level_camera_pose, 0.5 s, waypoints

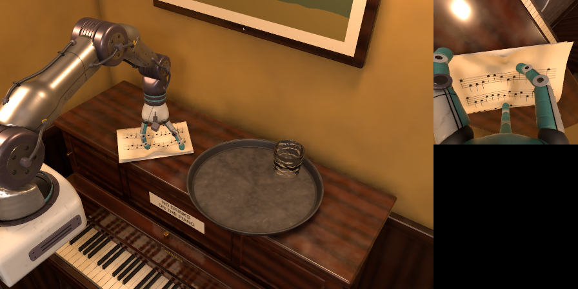R -167 741 937, -5 99 -11, -92 -1 39, 110, tips 0 -81 115, 22 13 128, -68 39 118. Camera 1892, 0 63 78, 100 -1 0
R458685484495599489408499539110t500500500i500500500m500500500

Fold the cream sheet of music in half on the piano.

R457680488497600494425502566119t500513508i537521496m509495505
